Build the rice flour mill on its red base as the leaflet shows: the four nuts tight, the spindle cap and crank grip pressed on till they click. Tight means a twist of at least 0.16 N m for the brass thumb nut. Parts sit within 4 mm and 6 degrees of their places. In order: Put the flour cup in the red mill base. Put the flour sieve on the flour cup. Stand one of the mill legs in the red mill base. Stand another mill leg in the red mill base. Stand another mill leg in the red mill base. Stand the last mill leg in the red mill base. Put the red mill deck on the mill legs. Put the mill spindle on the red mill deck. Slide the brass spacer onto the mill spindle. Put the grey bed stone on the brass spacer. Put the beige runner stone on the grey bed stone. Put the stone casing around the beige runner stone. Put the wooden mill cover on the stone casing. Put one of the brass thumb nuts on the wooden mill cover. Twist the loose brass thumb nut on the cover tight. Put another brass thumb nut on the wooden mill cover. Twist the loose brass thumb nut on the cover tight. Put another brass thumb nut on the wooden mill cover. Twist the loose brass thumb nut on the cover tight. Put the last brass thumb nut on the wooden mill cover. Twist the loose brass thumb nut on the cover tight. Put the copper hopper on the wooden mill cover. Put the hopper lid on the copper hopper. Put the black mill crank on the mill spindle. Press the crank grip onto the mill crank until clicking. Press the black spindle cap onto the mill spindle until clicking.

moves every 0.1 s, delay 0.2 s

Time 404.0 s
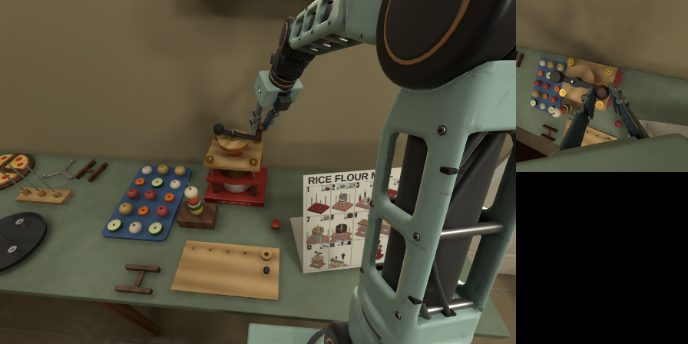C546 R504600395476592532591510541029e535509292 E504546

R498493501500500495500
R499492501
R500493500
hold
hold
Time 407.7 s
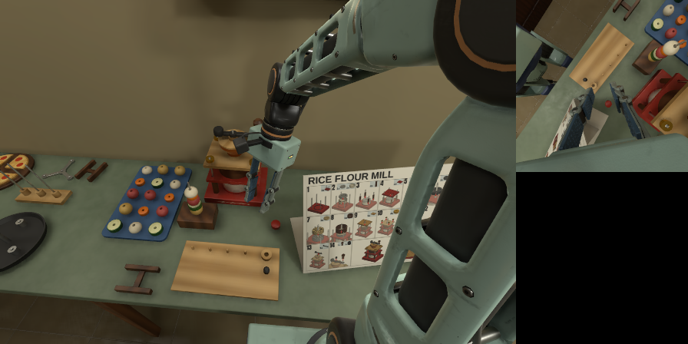C546 R502617336481596481421497562038e537504278 E504546

R508553472500475499500
R510556478500485499500
R510554483500492499500
R508546488501496500500
R506533492501498500500
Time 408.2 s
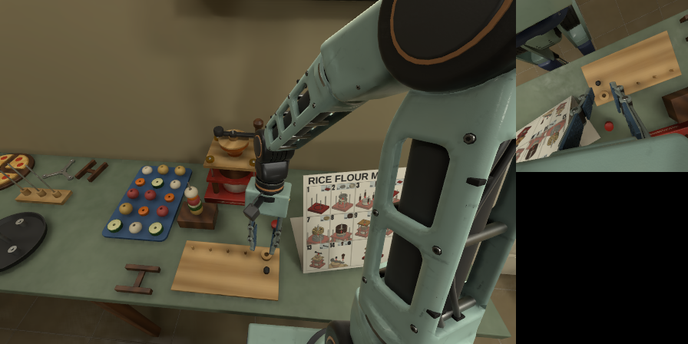C546 R506645321494596474402499519038e535508289 E504546

R504523495501498500500
R502511498
hold
hold
hold
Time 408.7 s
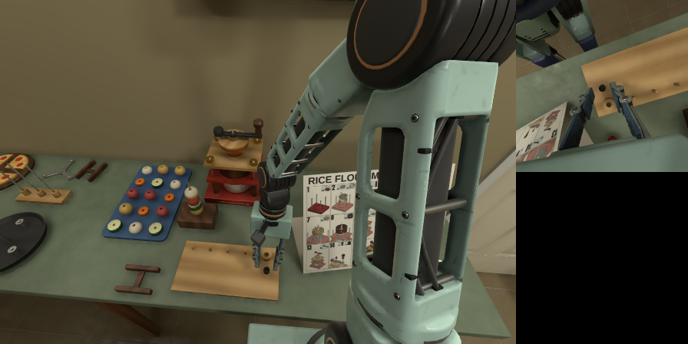C546 R508659318495597475401499515038e535514301 E504546

R500511499
R500521499
R501522500
R500517500500500499500
R500510499
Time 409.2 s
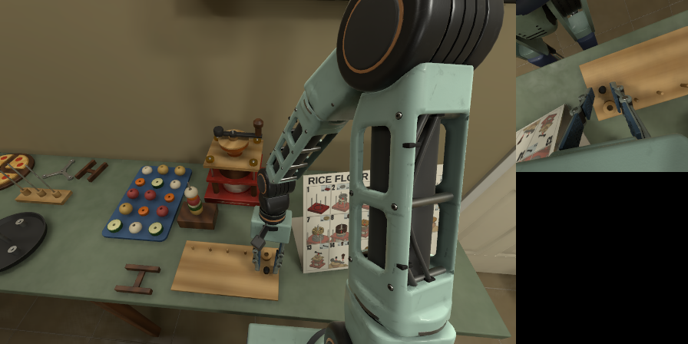C546 R508664317495597475401499516038e534517305 E504546

hold
hold
R500500500500500500469
hold
hold
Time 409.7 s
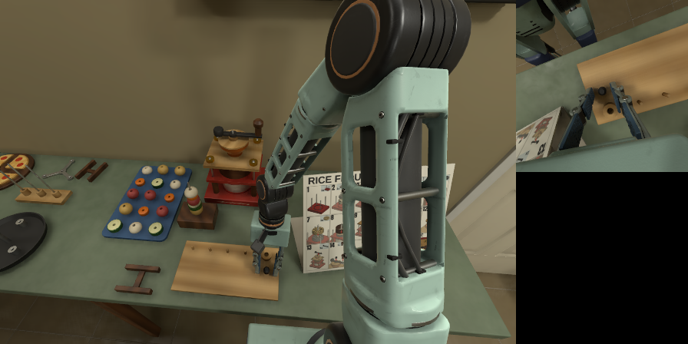C546 R508668317496597475401500516038e533520310 E504546

hold
hold
hold
R500498500
R500491500
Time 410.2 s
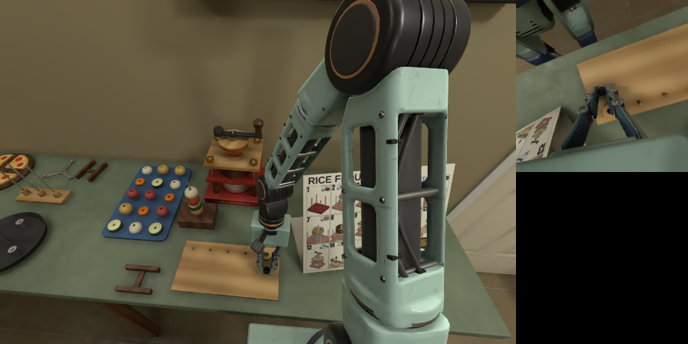C546 R508668317496597475401500516017e533520310 E504546

R500483500
R500480500
R500482500
R500490501
hold
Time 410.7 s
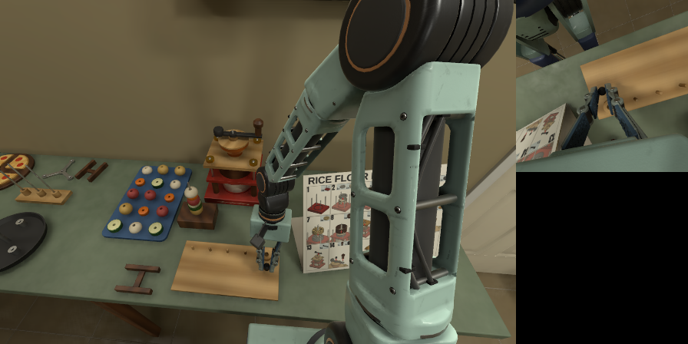C546 R508661317496597475401500515017e534516304 E504546

hold
hold
R497491503500505500500
R493479507500511500500
R489466511500517500500
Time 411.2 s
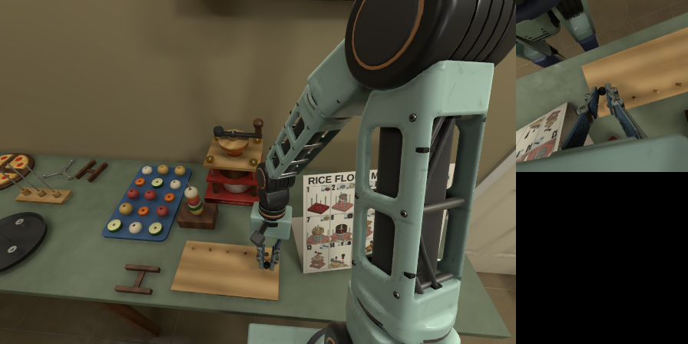C546 R508659318496597474401500516017e535514302 E504546

R486455515500522501500
R483448521500527501500
R481444524499530501500
R480443527499531500500
R480443530499533500500
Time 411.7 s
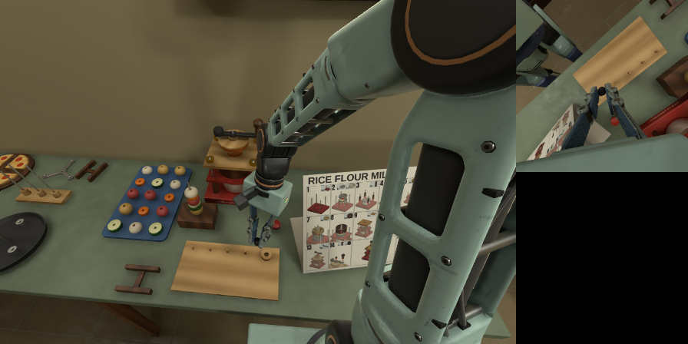C546 R501636326486597480416499554017e535507286 E504546

R479446534499534501500
R479449538499534501500
R479455544499535501500
R480463550500535501500
R483476557500534500500
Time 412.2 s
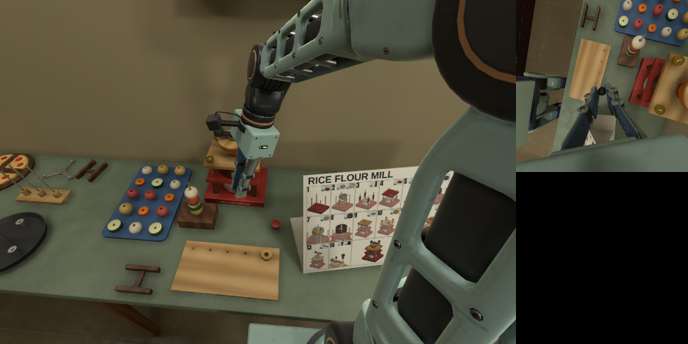C546 R489606344476597491464499593017e535503275 E504546

R485488562500533500500
R487497566501532501500
R491500567502531501500
R498501561502528500500e485518533
R503502553501525500500
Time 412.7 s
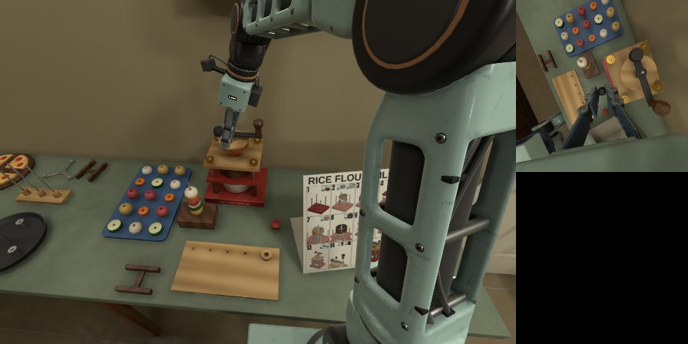C546 R481596376474596506525501597017e531508290 E504546

R505501540501519500500
R507501526502512500500
R505501512502506500500
hold
hold
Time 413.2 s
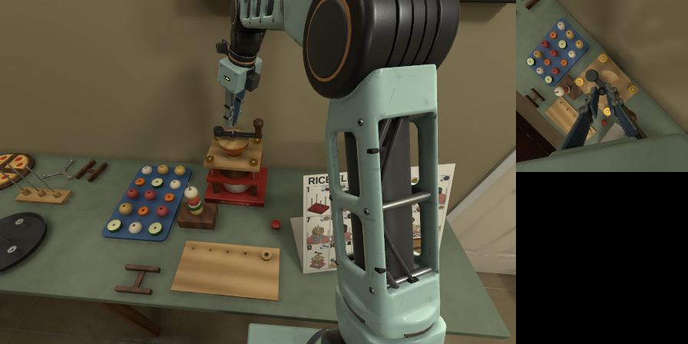C546 R483596398478596515557500582017e526517305 E504546

hold
R500506500
R500512500
R500514500
R500513500
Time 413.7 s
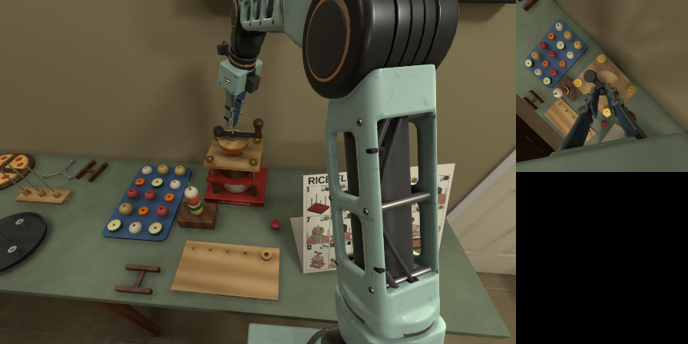C546 R483598398478596516558500582017e526517305 E504546

R500511500
R500510500
R500509500
R500508500
hold
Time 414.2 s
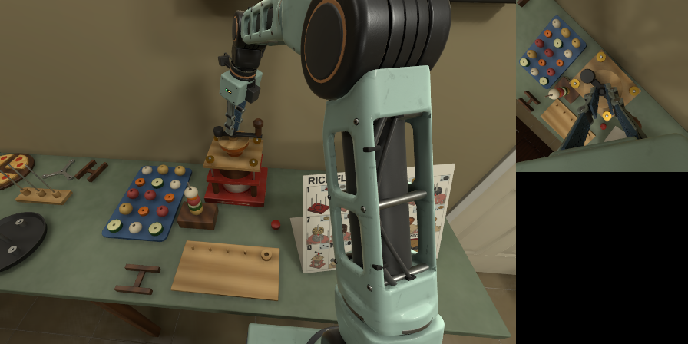C546 R483604398478596516558500582017e525518306 E504546

R500507500499500500500
hold
hold
R500503500
R500499500
hold
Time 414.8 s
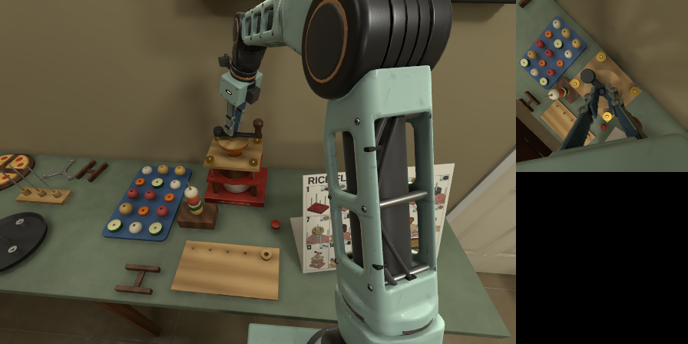C546 R483604398477596516558500582017e526518307 E504546

hold
hold
hold
R500499500500500500517
hold
hold
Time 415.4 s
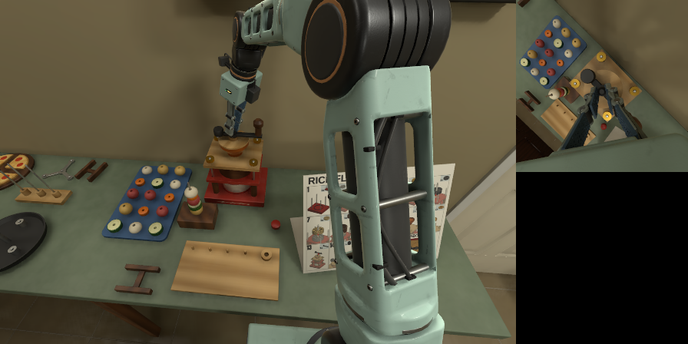C546 R483604398478596516558500582017e526518306 E504546

hold
hold
hold
R500489500
R500477499500500500511
R501469492
